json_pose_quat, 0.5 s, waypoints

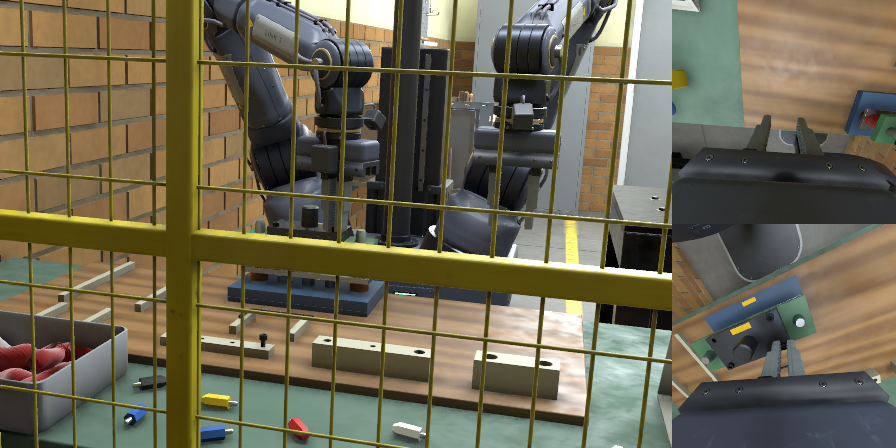R 414 -7 137, 1 0 -100, 30 95 0, 9. L 414 239 165, 0 0 -100, 0 -100 0, 37. Base. Camera 1566 296 376, -95 -25 -20, -26 96 4
{"right": {"position": [0.414, -0.007, 0.137], "rotation": [0.002, 0.153, 0.988, 0.001], "gripper": 0.009}, "left": {"position": [0.414, 0.239, 0.165], "rotation": [0.000, -1.000, -0.002, -0.001], "gripper": 0.037}, "base": [0.000, 0.000, 0.000]}

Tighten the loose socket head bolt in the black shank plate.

{"right": {"position": [0.414, -0.007, 0.136], "rotation": [0.001, 0.655, 0.755, 0.000], "gripper": 0.000}}
